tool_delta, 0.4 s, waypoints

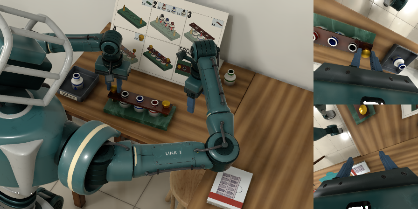R 150 1209 1068, 0 100 0, 56 0 83, 77. L -123 1324 1223, 0 100 0, -96 0 27, 26. Base. Camera 1412, 1 76 65, 100 -2 0

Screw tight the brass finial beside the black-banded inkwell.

L500500500500500532497 B500500500
